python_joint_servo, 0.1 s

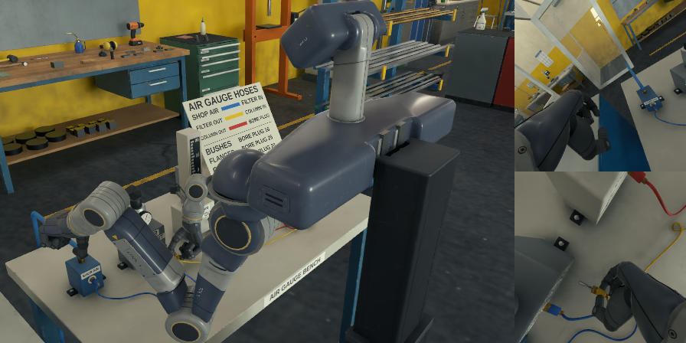R joints 10 55 -73 59 59 -74 140, 543 36 36, 9 76 -64, -6 -64 -76, 1, tips 17 35 105, 19 57 107, 7 45 63, -10 42 56, -22 42 51. L joints 18 29 16 121 12 -100 -17, 467 360 273, 25 5 -97, -95 -17 -26, 12, tips 17 -28 107, 18 -66 108, 7 -44 74, -10 -40 66, -21 -39 59. Torso joints 681. Base. Camera -361 689 850, 60 -68 -43, -75 -67 1
right.servo_j([0.178, 0.952, -1.276, 1.033, 1.030, -1.291, 2.440])
right.gripper.move(0.001)
right.move_thumb(0.017, 0.035, 0.105)
right.move_index(0.019, 0.057, 0.107)
right.move_middle(0.007, 0.045, 0.063)
right.move_ring(-0.010, 0.042, 0.056)
right.move_little(-0.022, 0.042, 0.051)
left.servo_j([0.307, 0.502, 0.276, 2.116, 0.206, -1.750, -0.301])
left.gripper.move(0.012)
left.move_thumb(0.017, -0.028, 0.107)
left.move_index(0.018, -0.066, 0.108)
left.move_middle(0.007, -0.044, 0.074)
left.move_ring(-0.010, -0.040, 0.066)
left.move_little(-0.021, -0.039, 0.059)
torso.move(0.681)
base.move(0.000, 0.000, 0.000)

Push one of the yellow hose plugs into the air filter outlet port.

right.servo_j([0.139, 0.975, -1.248, 0.957, 1.053, -1.286, 2.416])
right.gripper.move(0.000)
right.move_thumb(0.020, 0.051, 0.096)
right.move_index(0.022, 0.041, 0.097)
right.move_middle(0.007, 0.045, 0.062)
right.move_ring(-0.010, 0.043, 0.056)
right.move_little(-0.021, 0.042, 0.051)
